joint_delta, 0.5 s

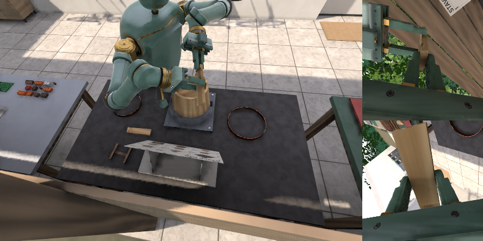R joints 87 54 -30 91 128 -95 125, 585 -278 461, 56 68 -47, -56 -11 -82, 40. L joints 120 0 -78 84 -137 58 -114, 541 -215 483, 61 -72 -33, 57 69 -45, 11. Torso joints 269. Base. Camera 846 -646 943, -38 37 -85, 77 64 -6

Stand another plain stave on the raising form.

R501501500499502499499516 L500500500501498500501489 B500500500
